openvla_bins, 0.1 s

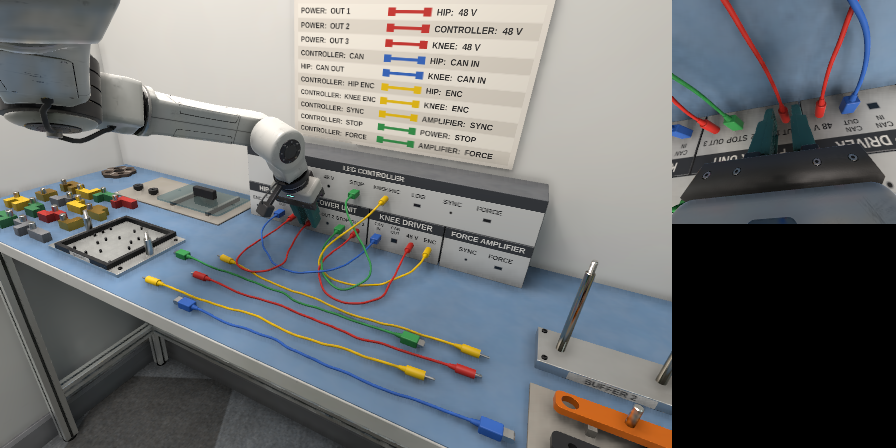R -61 -13 856, 19 59 78, -89 -23 39, 23. Base. Camera 407, 4 -90 -44

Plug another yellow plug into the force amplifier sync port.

128 127 127 128 128 128 61 128 128 128
